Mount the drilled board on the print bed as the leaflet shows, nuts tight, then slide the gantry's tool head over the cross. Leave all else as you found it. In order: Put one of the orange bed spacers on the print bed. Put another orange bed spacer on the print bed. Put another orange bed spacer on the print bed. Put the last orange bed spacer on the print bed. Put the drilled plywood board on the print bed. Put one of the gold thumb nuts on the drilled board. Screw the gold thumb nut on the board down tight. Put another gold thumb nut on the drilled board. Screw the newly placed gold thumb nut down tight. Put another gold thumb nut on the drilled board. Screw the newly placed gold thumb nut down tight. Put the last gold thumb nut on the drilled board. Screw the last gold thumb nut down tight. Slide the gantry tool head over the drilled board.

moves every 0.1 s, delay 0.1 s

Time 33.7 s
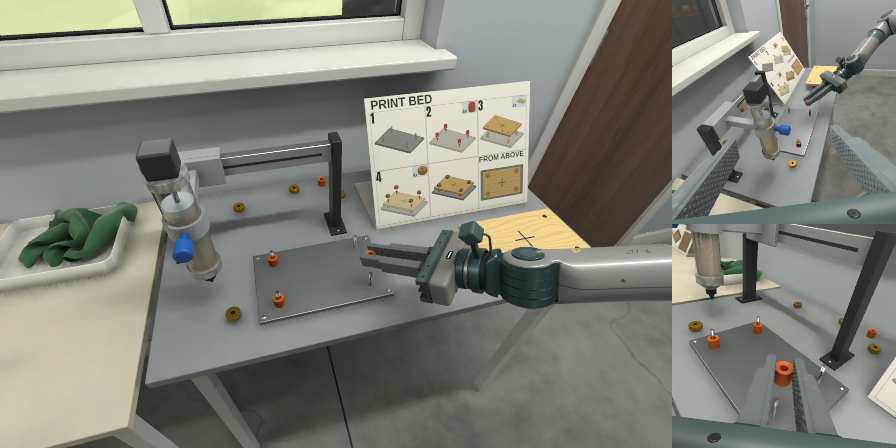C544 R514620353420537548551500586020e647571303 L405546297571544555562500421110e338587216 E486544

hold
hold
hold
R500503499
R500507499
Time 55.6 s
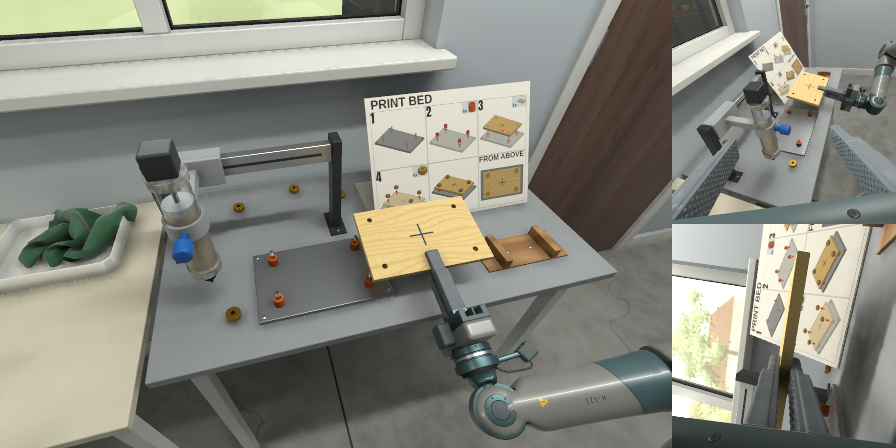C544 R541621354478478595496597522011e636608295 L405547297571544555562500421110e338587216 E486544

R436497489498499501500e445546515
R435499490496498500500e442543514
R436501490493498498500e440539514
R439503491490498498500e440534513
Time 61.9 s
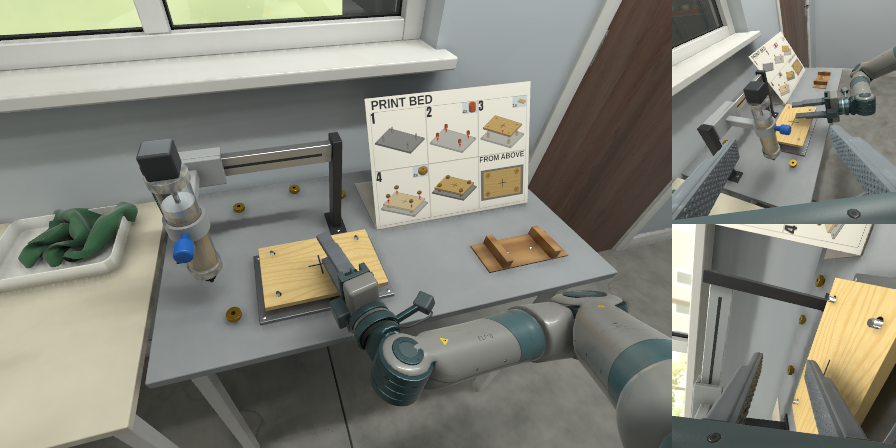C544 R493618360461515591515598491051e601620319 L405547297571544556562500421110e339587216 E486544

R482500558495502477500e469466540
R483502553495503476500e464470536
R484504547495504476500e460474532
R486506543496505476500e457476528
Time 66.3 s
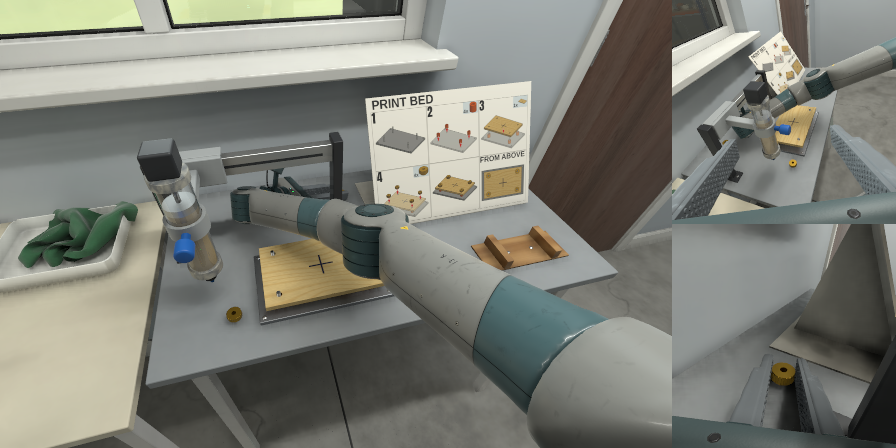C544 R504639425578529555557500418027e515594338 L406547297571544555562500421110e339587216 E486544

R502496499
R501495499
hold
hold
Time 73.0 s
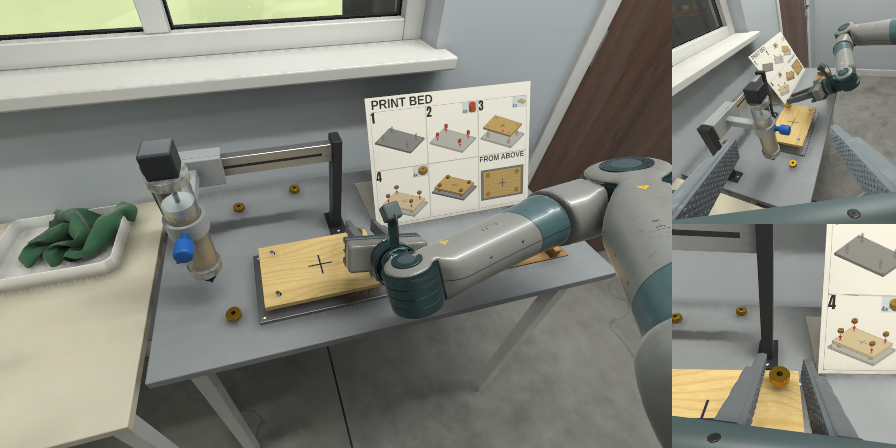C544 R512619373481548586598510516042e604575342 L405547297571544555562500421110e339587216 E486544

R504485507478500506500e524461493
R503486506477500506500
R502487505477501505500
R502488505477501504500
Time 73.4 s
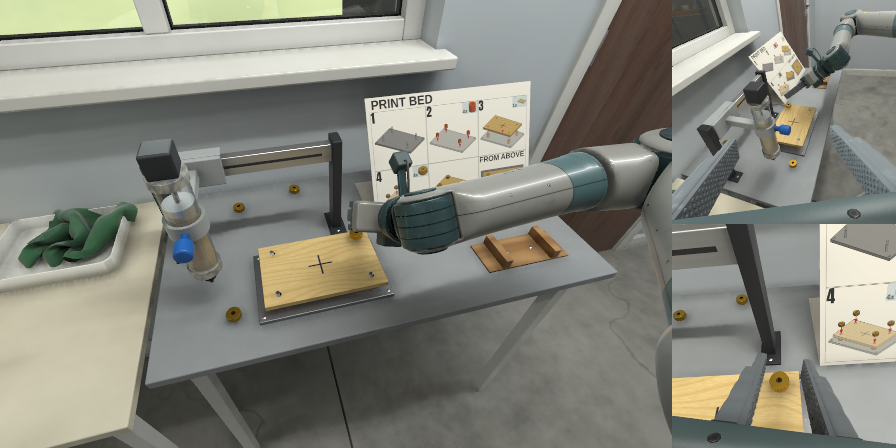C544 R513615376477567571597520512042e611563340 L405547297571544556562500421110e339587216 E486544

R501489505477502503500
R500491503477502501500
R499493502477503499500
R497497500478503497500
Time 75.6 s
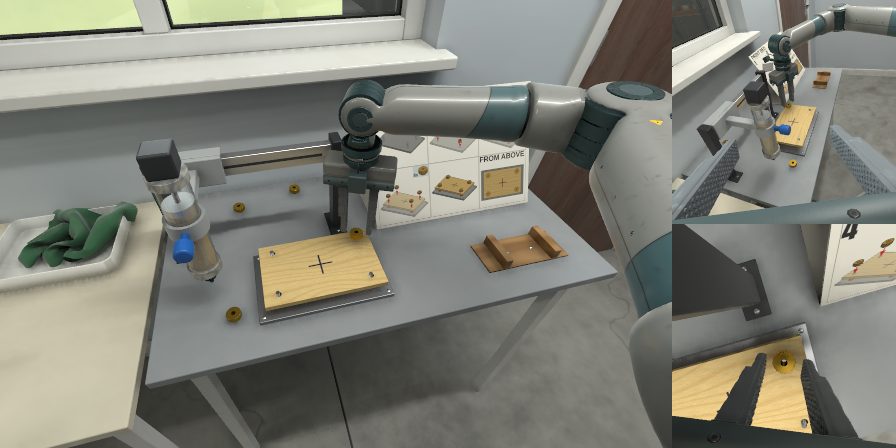C544 R510626375500600500598500482042e591553349 L405547297571544555562500421110e339587216 E486544

R501514500
R501512500
R501507499500496500500
R501503499500493500500
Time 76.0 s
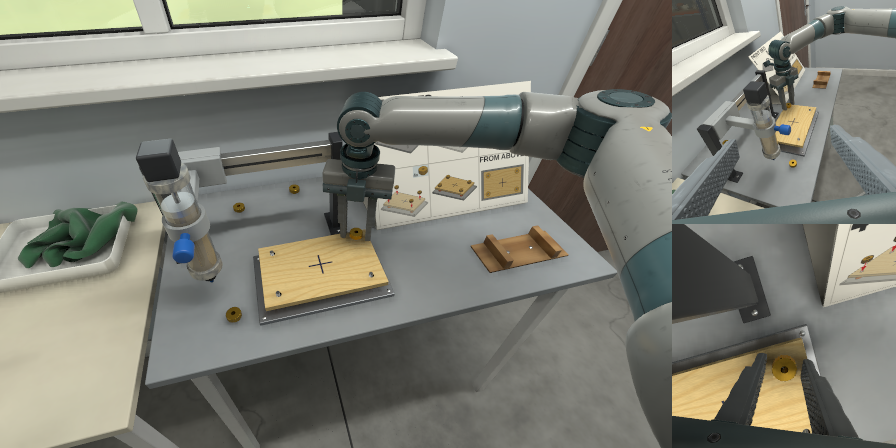C544 R510631376501600500598499482042e591555349 L405547297571544555562500421110e339587216 E486544

hold
R501500499500496501500
hold
R501499499500499500460
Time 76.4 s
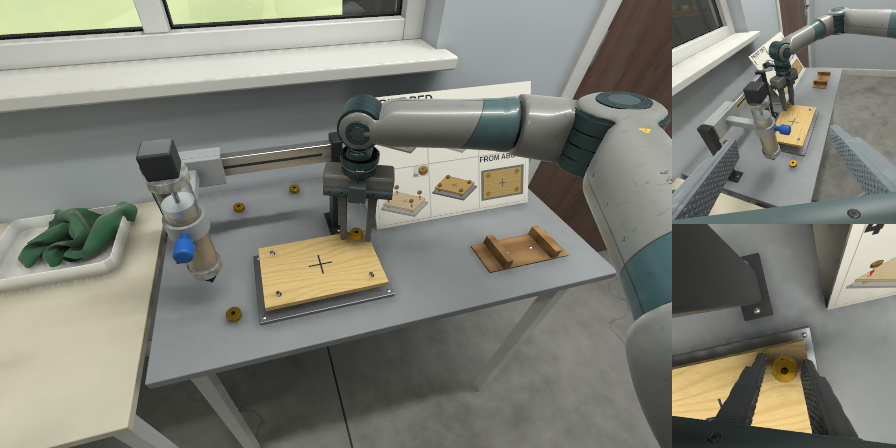C544 R510631376501600500599499488042e591556349 L405547297571544555562500421110e339587216 E486544

R501499500500500500460
R501499500500500500460
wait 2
R501500500
R501500500500504500500
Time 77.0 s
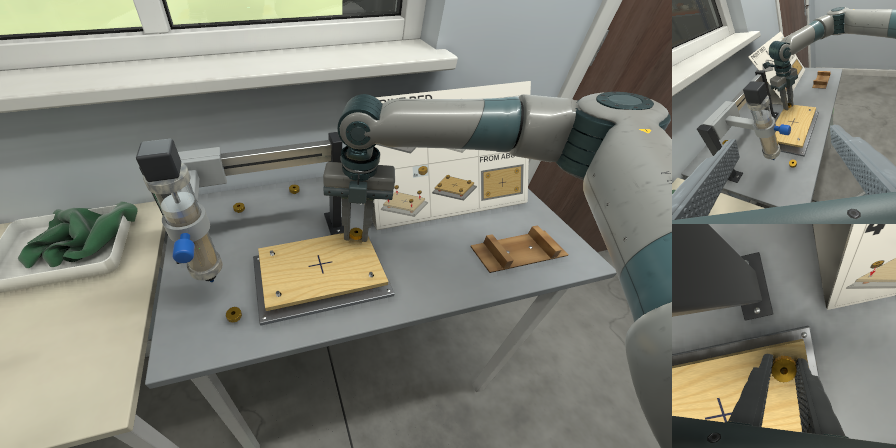C544 R510631376500600500599500489027e591556349 L405547297571544555562500421110e339587216 E486544

R501500500501523500500
R501500500501545500500e500501500
R501500500501562500500
R501500500500568500500
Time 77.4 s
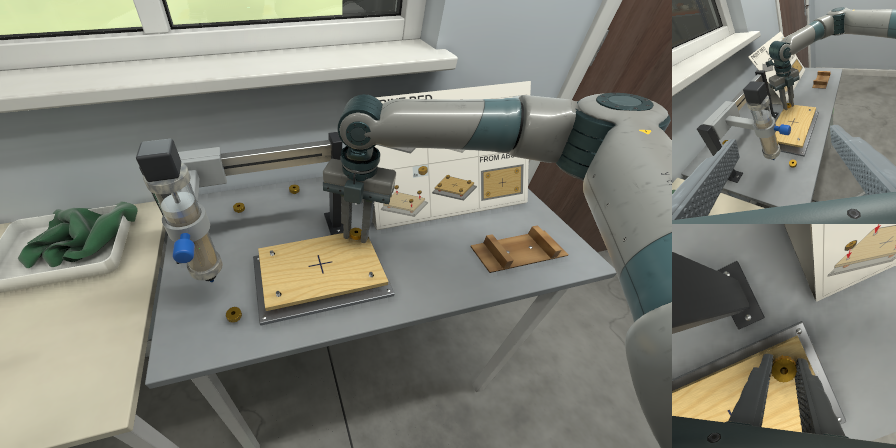C544 R510631376500600500591500459027e591556349 L405547297571544555562500421110e339587216 E486544

R501500500500570500500e497501501
R501500500501570500500
R501500499501570500500
R501500499500570500500
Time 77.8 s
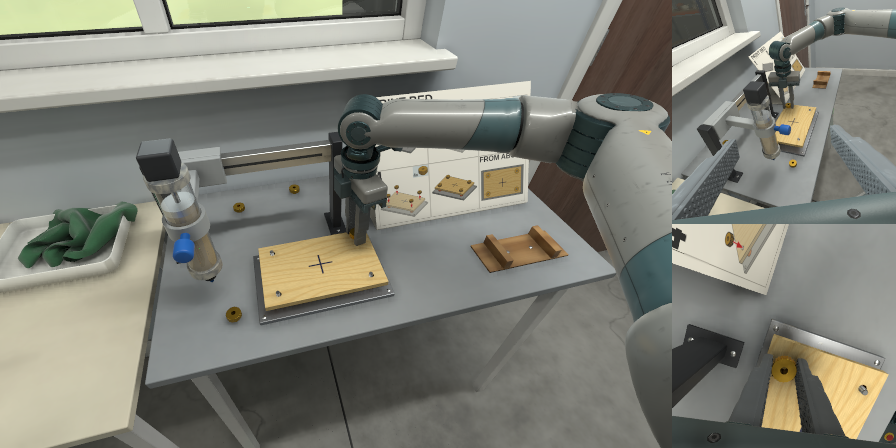C544 R510631376500600500542500409027e591556349 L405547297571544555562500421110e339587216 E486544

R501500499500571500500e497502501
R501500499500571500500
R501500499500570500500
R501500499500570500500e499503500
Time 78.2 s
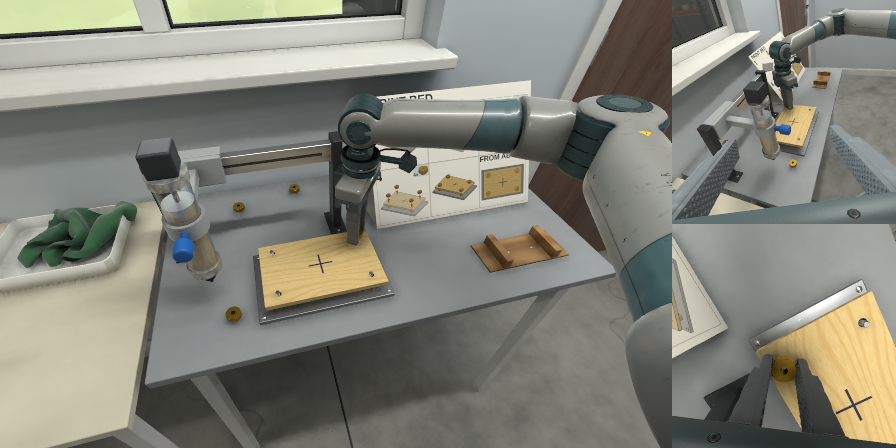C544 R510631376500600500452500412027e591557349 L405546297571544555562500421110e339587216 E486544

R501500499500570499500
R501500499500570499500
R501500499500570499500e497501501
R501500499501570500500
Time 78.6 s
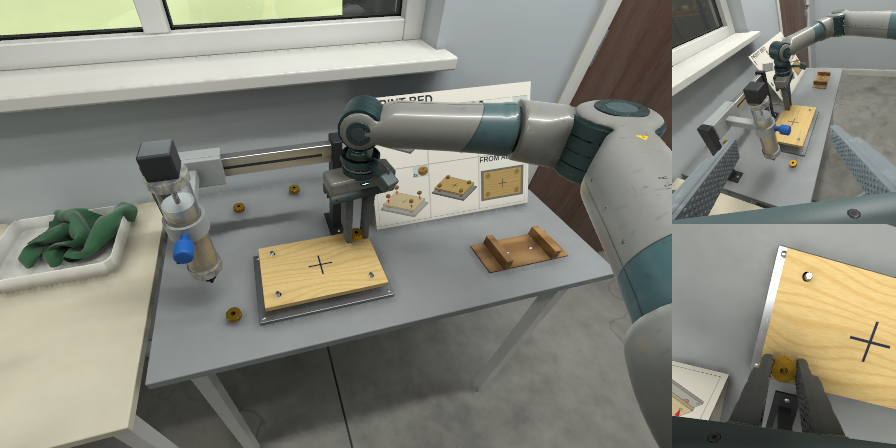C544 R510632376500600500403500475027e591558349 L405547297571544556562500421110e339587216 E486544

R501500499501571500500
R501500499500571500500
R501500499500571500500e497502501
R501500499500570500500
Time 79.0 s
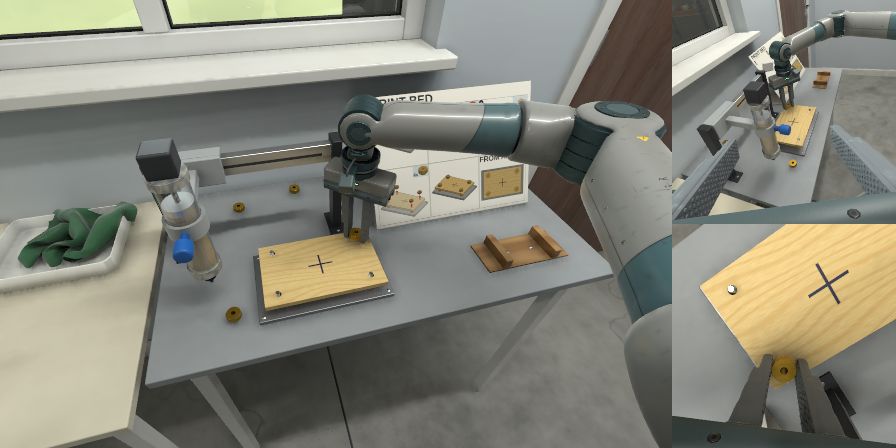C544 R510632376500600500416500554027e591559349 L405546297571544555562500421110e339587216 E486544

R500500499500570500500
R500500499500566500500
R500500499500547500500
R500500499500525500500
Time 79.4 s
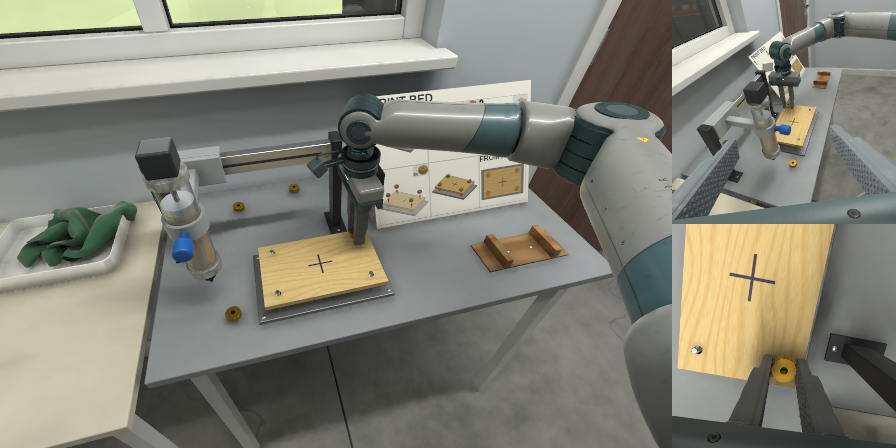C544 R510631376500600500480500598027e591559349 L405546297571544555562500421110e338586216 E486544

R500500499500509500500
hold
hold
hold
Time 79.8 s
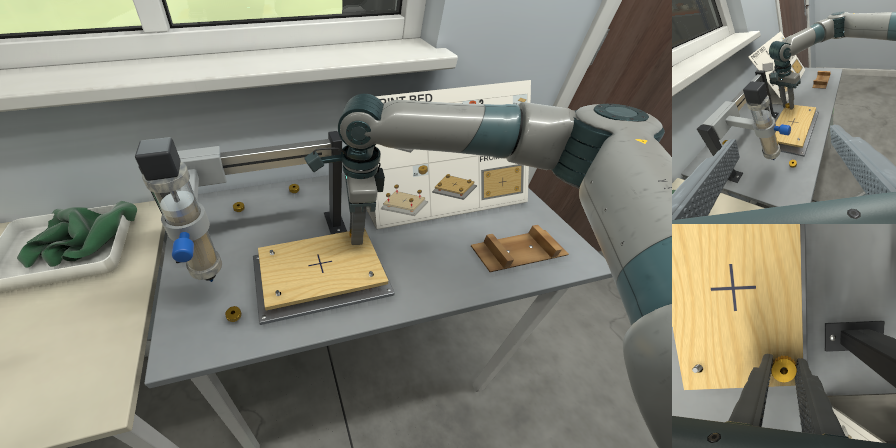C544 R510631376500600500494500600027e591560349 L405546297571544555562500421110e338586216 E486544

R500500499500499500510
R500500499500499500508
hold
hold
R501498499500488500500e500496500
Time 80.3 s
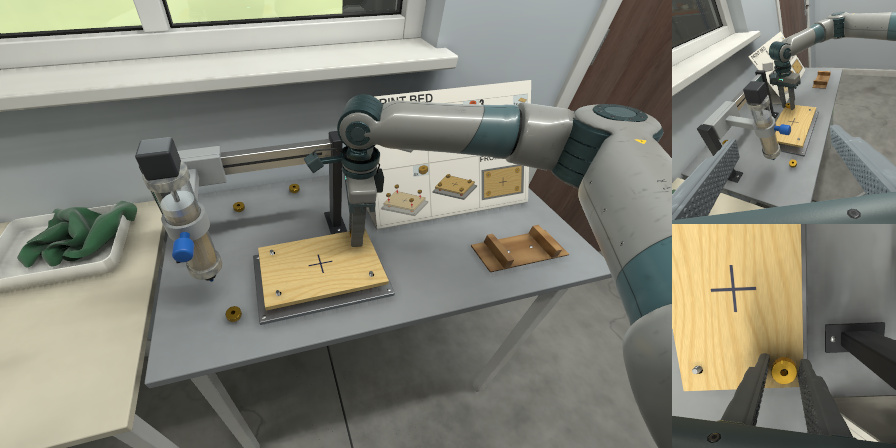C544 R510631375500600500494500600035e591560349 L405546297571544555562500421110e339586216 E486544

R501498499500466500500
R501499500500446500500
R501500500500434500500
R501500500500431500500e498496501
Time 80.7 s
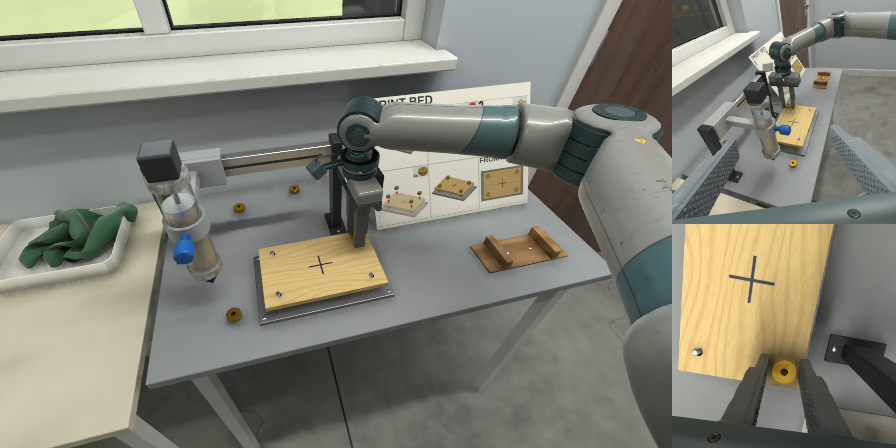C544 R510632375500600500464500593035e591560349 L405547297571544556562500421110e339588216 E486544

R501499499499430500500
R502498499499430500500
R501499499499429500500
R501499499500429501500e500499500
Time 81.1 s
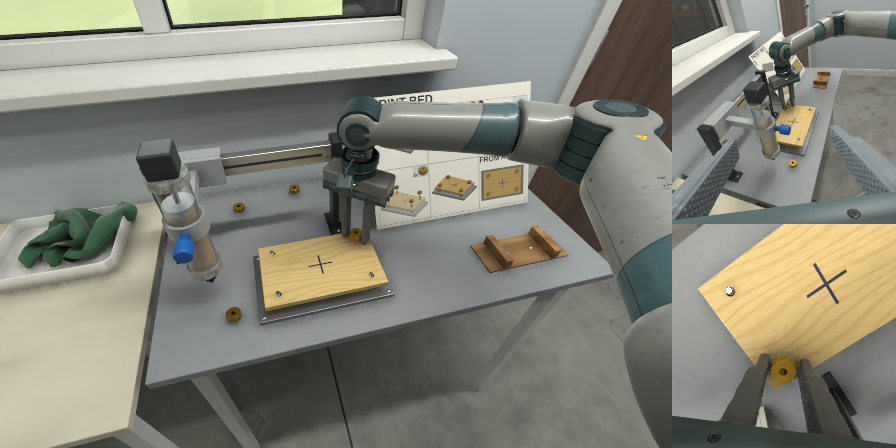C544 R510632376501600500412500547035e591558349 L405547297571544555562500421110e339587216 E486544

R501500499500430501500
R501499499500430500500
R501499499500430500500e498496501
R501499500500430500500
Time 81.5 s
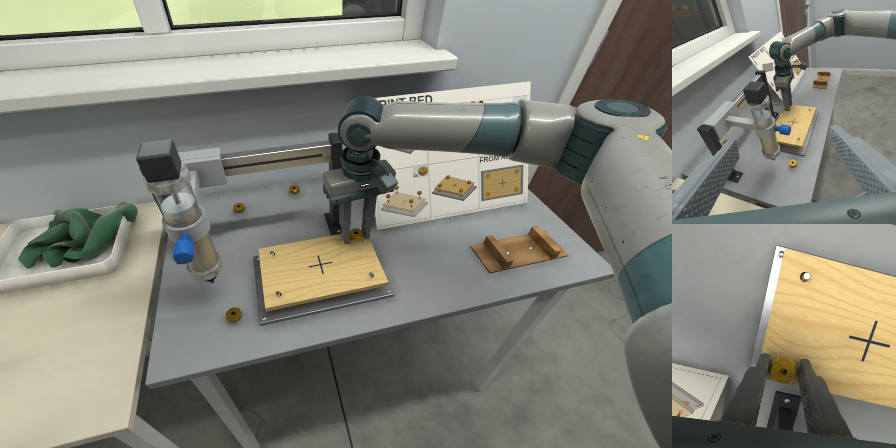C544 R510632375500600500410500457035e591558349 L405547297571544555562500421110e339587216 E486544

R501499500500430500500
R501499500500430500500
R501499499500430500500e497498501
R501500499500430500500
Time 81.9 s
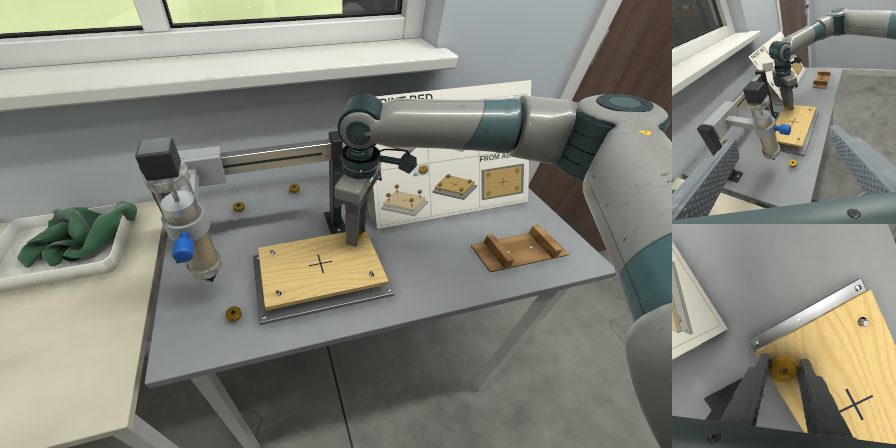C544 R510631376500600500470500405035e591557349 L405546297571544555562500421110e338586216 E486544

R501499499500430500500
R501500499500429500500
R501499500500429500500e500498500
R501499500500430500500
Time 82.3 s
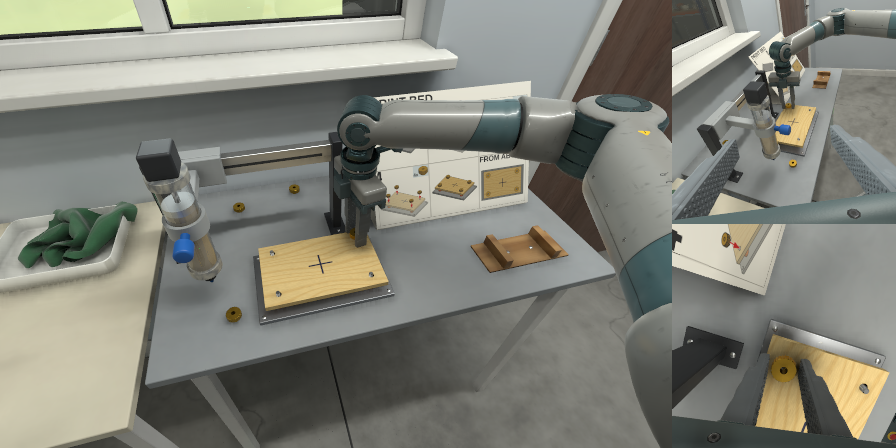C544 R510632375500600500550500413035e591557349 L405547297571544555562500421110e339587216 E486544

R501499500500430500500
R501500499499442500500
R501499499499464500500
hold
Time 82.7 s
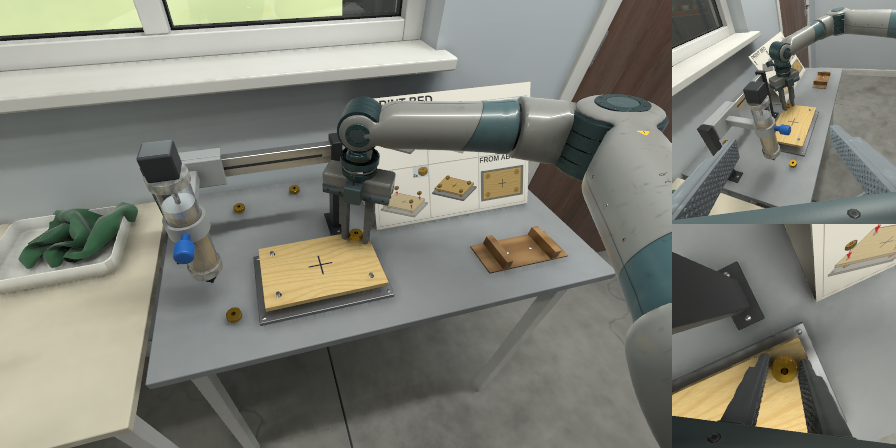C544 R510632376501600500597500475035e591557349 L405547297571544556562500421110e339588216 E486544

hold
R501499499501499501465
hold
hold
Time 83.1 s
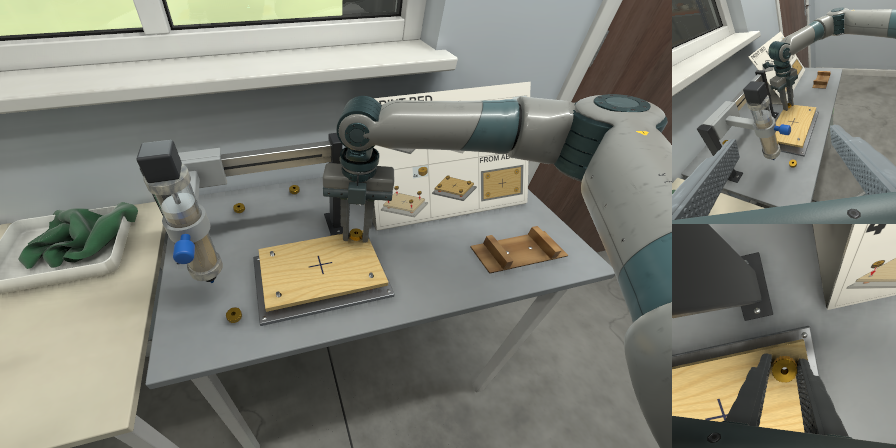C544 R510632375501600500599499489027e591557349 L405547297571544555562500421110e339588216 E486544

R501500499500500500500
R501500499500513500500e498497501
R501500499500534500500
R501500499500555500500
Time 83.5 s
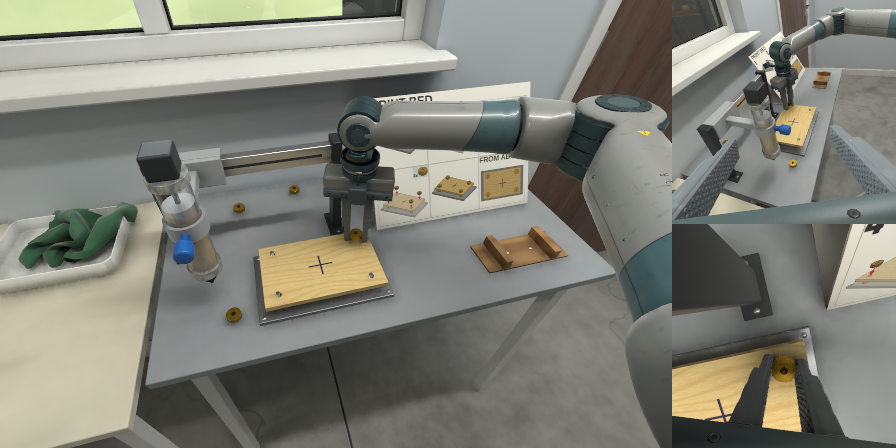C544 R510632375500600500599500488027e591556349 L405547297571544555562500421110e339588216 E486544

R501500499500566500500
R501500499500570500500
R501500499500570500500e500500500
R501499499501570500500
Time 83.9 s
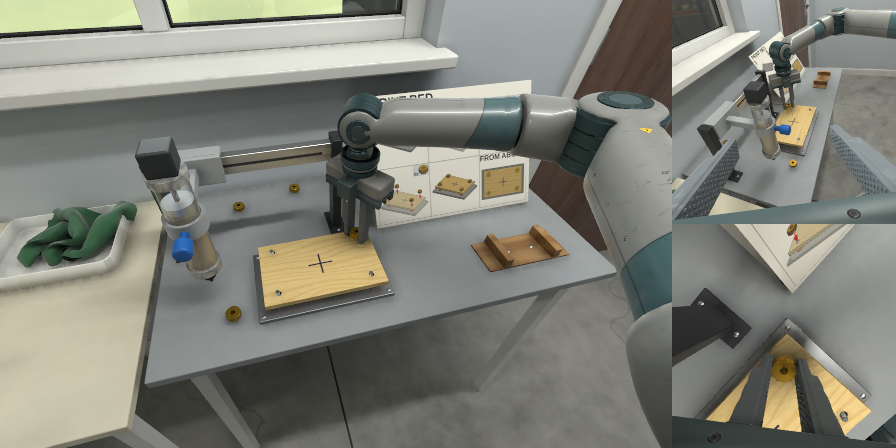C544 R510631375500600500575500434027e591556349 L405546297571544555562500421110e338586216 E486544

R501499499501570500500
R501499499501570500500
R501499499500570500500
R501499499500570500500e500501500
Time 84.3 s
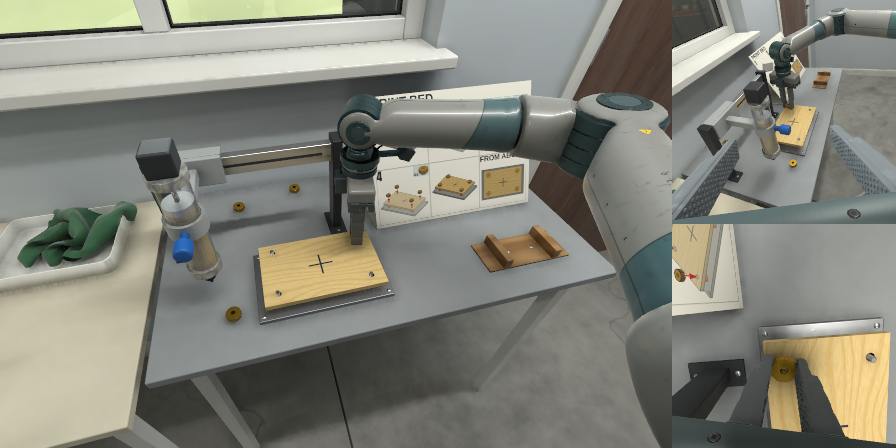C544 R510631375500600500492500400027e591556349 L405546297571544555562500421110e339587216 E486544

R501499499500571500500
R501499499501571500500
R501499499501571500500
R501499499501570500500e499503500
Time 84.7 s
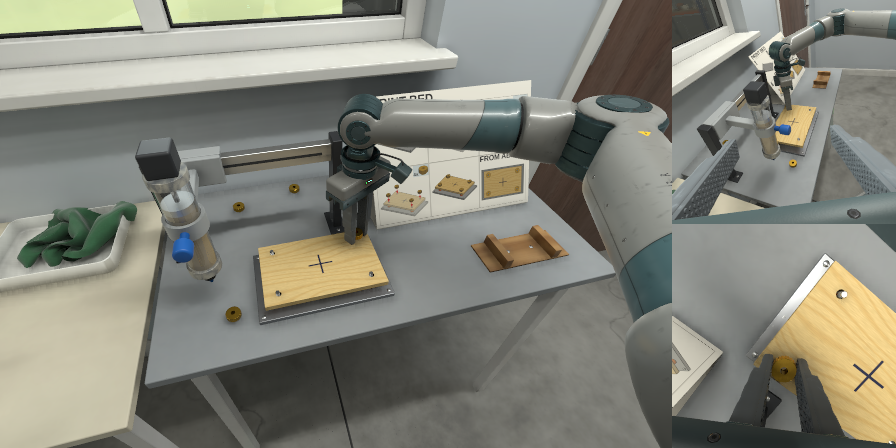C544 R510631376500600500421500439027e591557349 L405546297571544555562500421110e339587216 E486544

R501499499500570500500
R501499499500570500500
R501499499500570500500e497502501
R501499499500570500500
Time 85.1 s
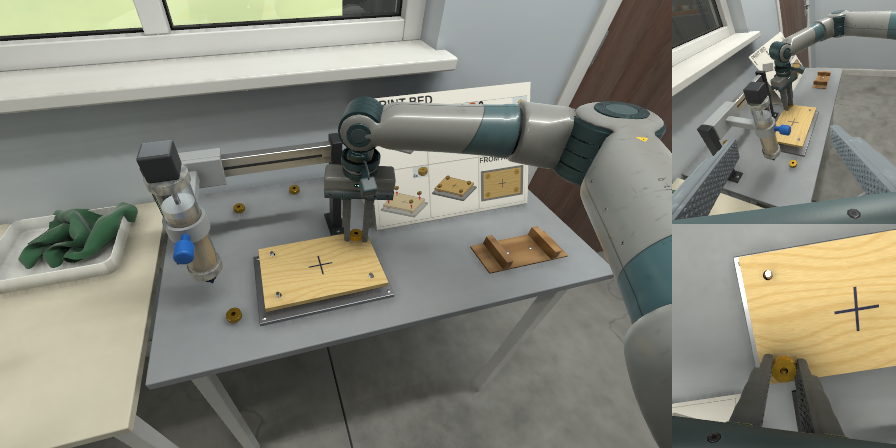C544 R510632376500600500401500516027e591559349 L405547297571544556562500421110e339588216 E486544

R501499499500570500500
R501499499500571499500e497500501
R501499499500571499500
R500499499500558499500
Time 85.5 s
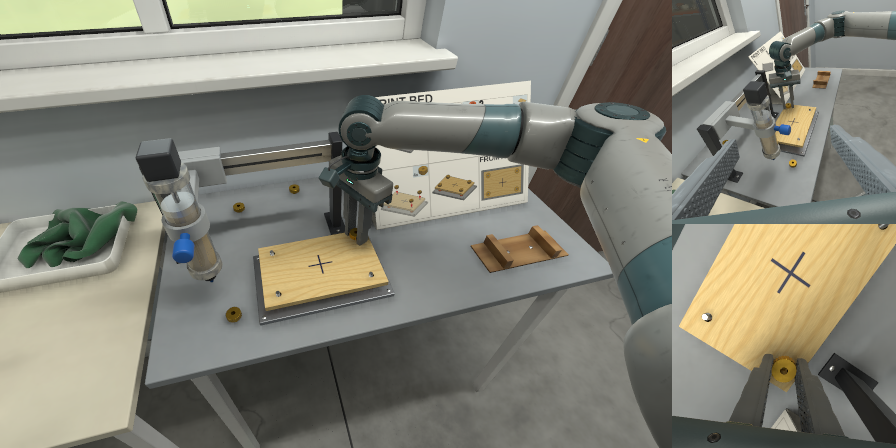C544 R510632376500600500445500583027e591559349 L405547297571544555562500421110e339587216 E486544

R500499499500536500500
hold
hold
hold
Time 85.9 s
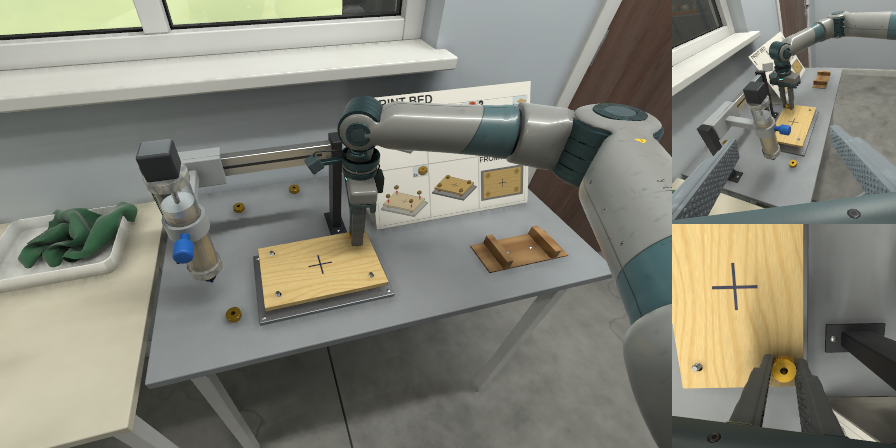C544 R510632376500600500492500600027e591560349 L405547297571544555562500421110e339587216 E486544

hold
R500499499500500500510
R500499499500500500509
hold
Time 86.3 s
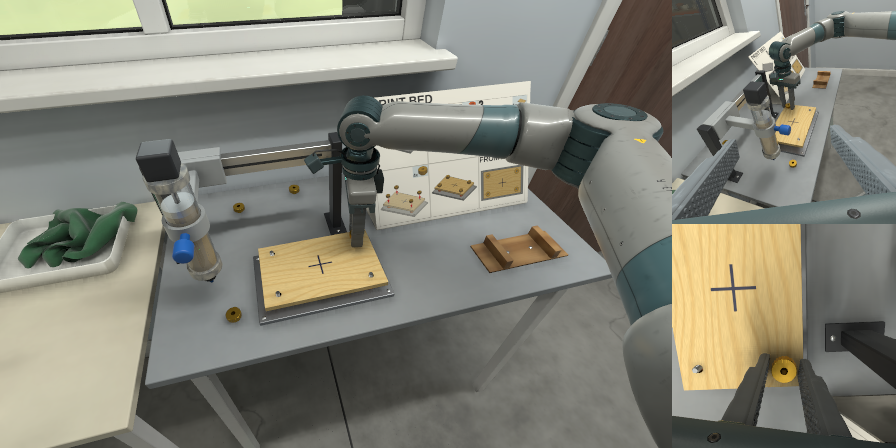C544 R510632375500600500494500600037e591560349 L405547297571544555562500421110e339587216 E486544

hold
R502499500500496500500
R502499500500477501500
R502499499500455501500
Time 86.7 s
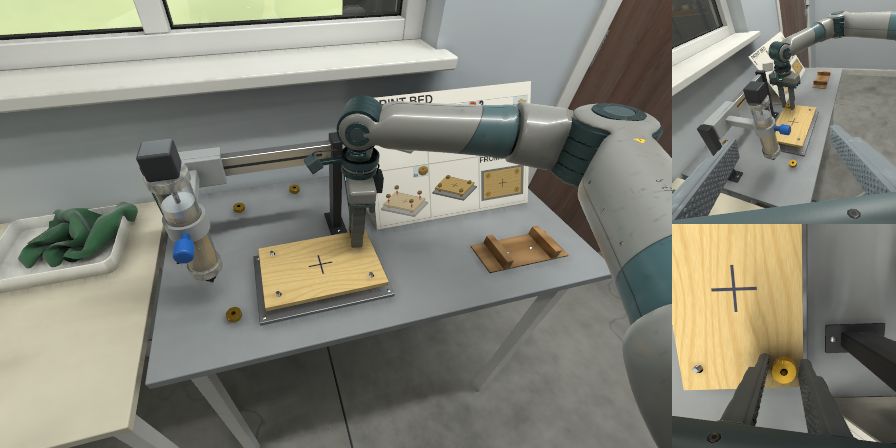C544 R510632376501600500492500600036e591560349 L405547297571544555562500421110e339587216 E486544

R501499499500438501500e500498500
R501499499500432500500
R501499499500430500500
R501499499500430500500e498497501
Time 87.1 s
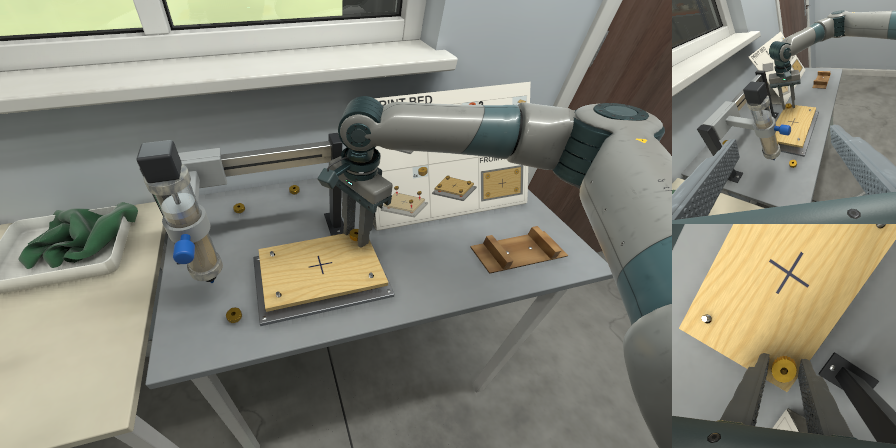C544 R510632376500600500438500578036e591560349 L405547297571544556562500421110e339588216 E486544

R501500499500430500500
R501499500500430500500
R501499499500430500500e497498501
R501499500499430500500
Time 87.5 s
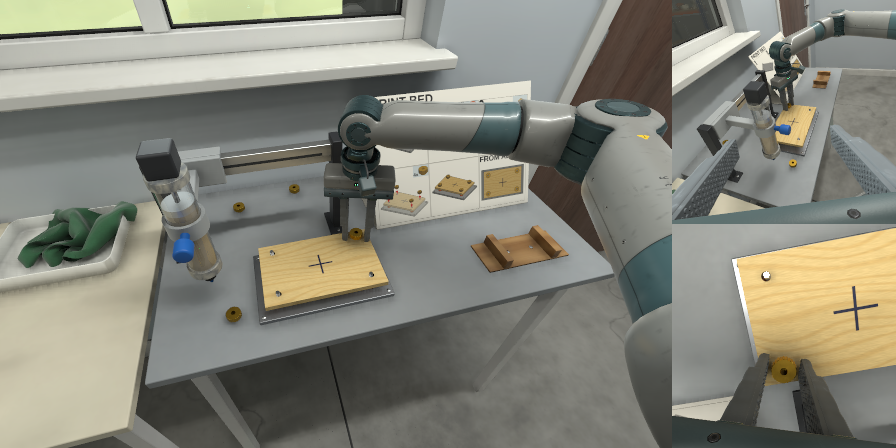C544 R510632376500600500400500497036e591558349 L405546297571544555562500421110e339587216 E486544

R501499499499430500500
R501500499500429500500e497499501
R501500499500429500500
R501499500500430500500
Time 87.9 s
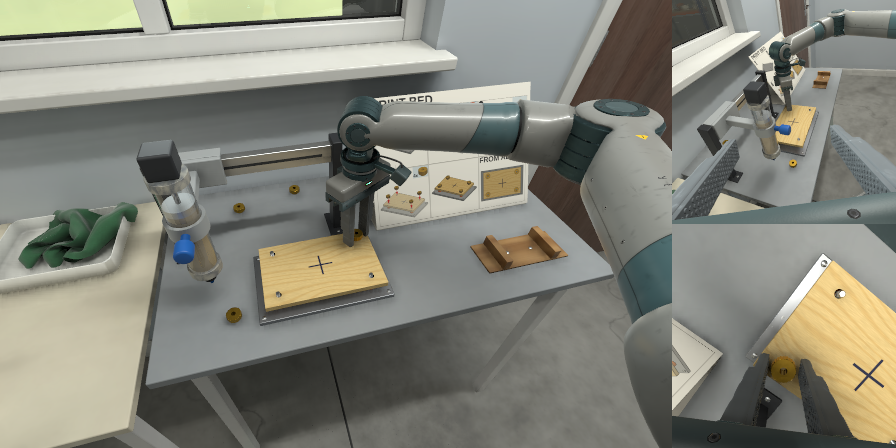C544 R510632375500600500434500425036e591558349 L405547297571544556562500421110e339588216 E486544

R501499500500430500500e498496501
R501499500500430501500
R501499499500430501500
R501499499500430500500
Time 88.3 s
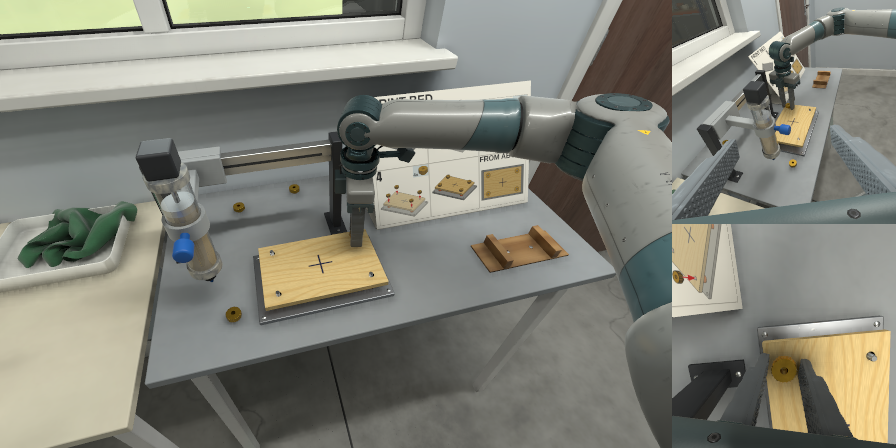C544 R510631376500600500511500401036e591556349 L405546297571544555562500421110e339587216 E486544

R501499499500430500500e497498501
R501500499500430500500
R501499499500430500500
R501499499500433500500
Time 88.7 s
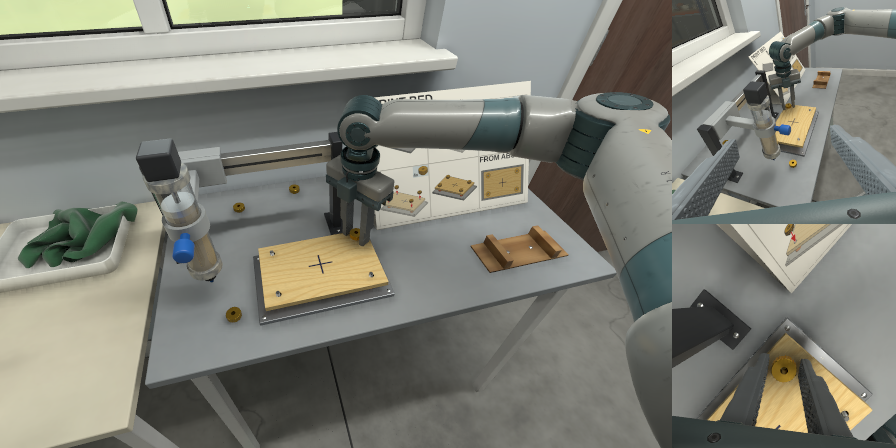C544 R510632376500600500580500440036e591556349 L405547297571544555562500421110e339587216 E486544

R501499500500452500500
hold
hold
R501499499500498500464
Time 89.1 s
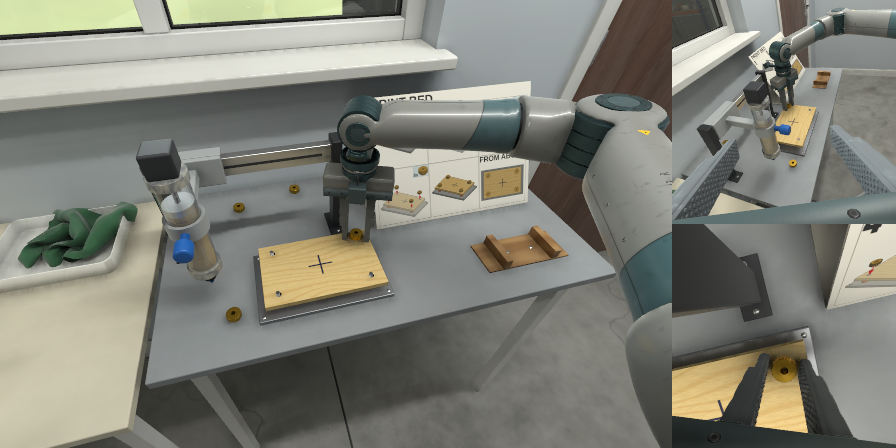C544 R510632376500600500599500488036e591556349 L405547297571544555562500421110e339587216 E486544

hold
hold
hold
hold
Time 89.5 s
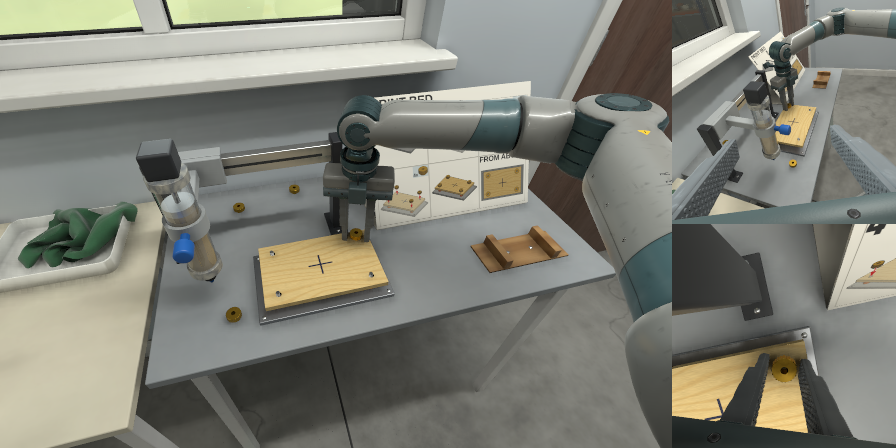C544 R510632375501600500599499489036e591556349 L405547297571544555562500421110e339587216 E486544

hold
R501500500500504501500
R501500500500523500500e500499500
R501500500500545500500
